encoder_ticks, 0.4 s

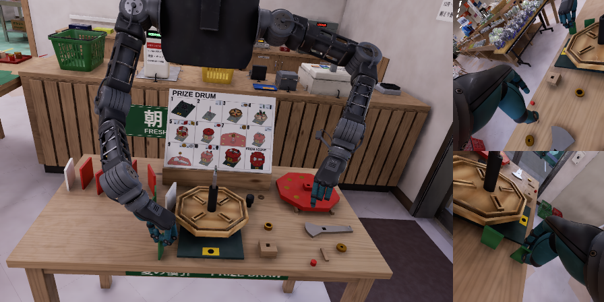R joints 29 12 -30 61 59 -67 -71, 549 -96 863, 0 0 -100, 16 99 0, 9, tips 15 34 125, 24 57 126, 6 59 126, -10 40 66. L joints 32 78 -63 105 78 -28 -11, 465 362 973, 0 0 -100, -82 57 0, 30, tips 15 -16 124, 15 -77 125, 7 -43 74, -10 -41 66. Torso joints 528. Base. Camera 1208 -11 1516, -88 9 -47, 5 99 10
2373,2185,1712,2741,2715,1282,1237,9,15,34,125,24,57,126,6,59,126,-10,40,66,2414,2937,1329,3248,2938,1732,1918,30,15,-16,124,15,-77,125,7,-43,74,-10,-41,66,528,0,0,2048

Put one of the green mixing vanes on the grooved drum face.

2373,2185,1712,2741,2715,1282,1238,0,15,40,123,23,50,125,7,53,125,-10,40,65,2414,2938,1329,3248,2938,1733,1918,29,15,-16,124,15,-77,125,7,-43,74,-10,-41,66,528,0,0,2048
